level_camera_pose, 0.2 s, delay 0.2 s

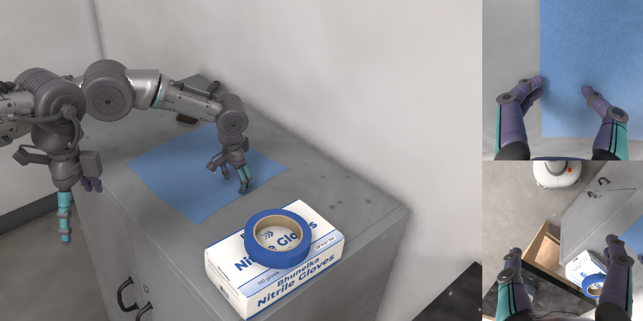R -213 444 450, 0 100 0, 10 0 99, 83, tips 0 -50 96, 8 49 97, -8 49 97. L -8 641 738, 5 100 4, -68 0 73, 40, tips 0 26 96, 8 -25 97, -8 -25 97. Camera 662, 1 62 78, 100 -1 0
R447611363500600500510500599083t500500500i500500500m500500500 L498660435505600504432500573040t500500500i500500500m500500500

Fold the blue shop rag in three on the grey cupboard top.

L498662434505600504432500573040
